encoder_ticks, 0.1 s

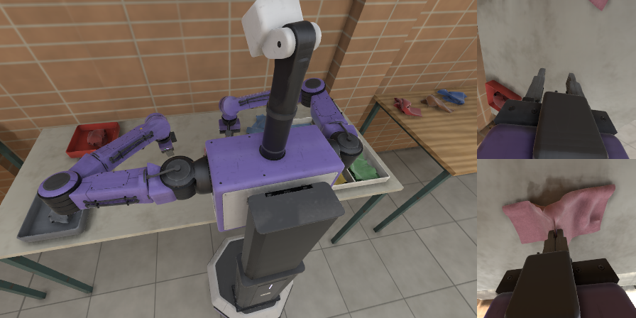R joints 96 13 74 93 -59 -89 109, 451 30 899, 0 0 -100, -8 -100 0, 5. L joints 101 92 72 138 -85 -85 -8, 413 313 943, 35 -1 -94, -93 -14 -34, 44. Torso joints 754. Base. Camera -306 190 1667, 63 -17 -76, -23 -97 3
3138,2193,2890,3103,1382,1033,3293,5,3201,3094,2871,3620,1080,1078,1959,44,754,0,0,2048

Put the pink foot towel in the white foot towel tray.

3178,2197,2915,3108,1442,988,3306,7,3200,3094,2871,3620,1080,1078,1959,44,754,0,0,2048
